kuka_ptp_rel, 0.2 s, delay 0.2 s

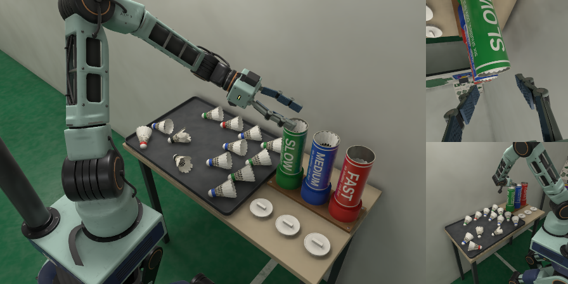R joints -38 33 -47 117 -68 45 132, 509 -250 279, 19 -90 -40, 98 21 0, 76. Torso joints 279. Camera -214 -517 845, 60 46 -66, 56 -82 -6

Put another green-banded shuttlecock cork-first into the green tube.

PTP_REL {A1 -1.00, A2 -2.46, A3 1.64, A4 -1.98, A5 3.48, A6 2.72, A7 -4.26}
